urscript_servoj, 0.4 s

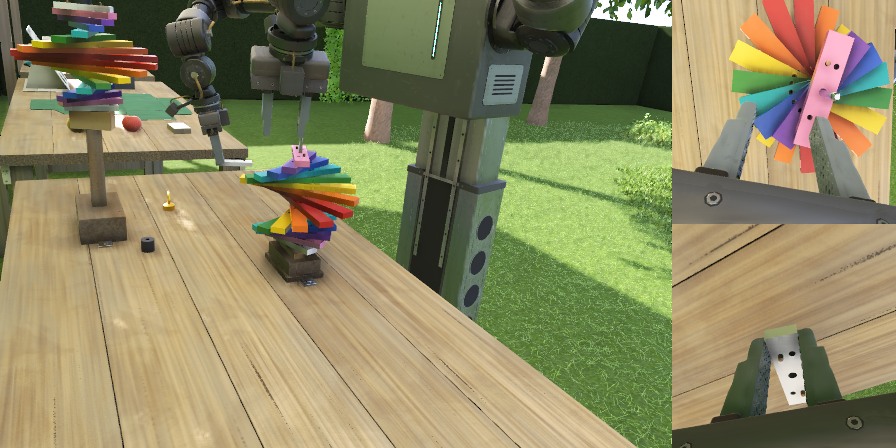R joints 91 74 -117 127 -71 -2 -11, 284 -422 81, -21 11 -97, -48 -88 0, 23. L joints 121 14 -122 112 -39 26 -109, 443 47 259, -15 -27 -95, -86 51 0, 42. Torso joints 775. Base. Camera 952 721 427, -64 -68 -36, -74 66 9
servoj([1.5927, 1.2894, -2.0493, 2.2155, -1.2396, -0.0284, -0.1935]) # right
rq_move(201) # right
servoj([2.1035, 0.2498, -2.1342, 1.9518, -0.6853, 0.4502, -1.9011]) # left
rq_move(157) # left
set_torso([0.775])
set_base([0.000, 0.000, 0.0000])

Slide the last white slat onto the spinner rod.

servoj([1.8064, 1.1602, -1.9291, 2.3727, -1.3017, 0.1845, 0.4459]) # right
rq_move(255) # right
servoj([1.9131, 0.1211, -2.0779, 1.6135, -0.6112, 0.4672, -1.7943]) # left
set_torso([0.773])
set_base([0.000, 0.000, -0.0003])
